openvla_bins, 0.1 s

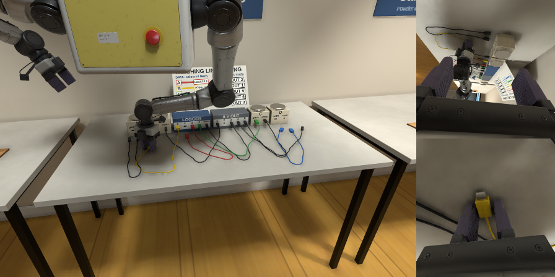R -260 35 1045, 2 88 47, 93 16 -33, 28. L -571 -219 948, 48 74 47, -15 -46 87, 94. Base. Camera 1270, -2 -88 -47

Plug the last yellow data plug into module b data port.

128 128 128 128 128 128 0 128 128 128 128 128 128 255 128 128 128
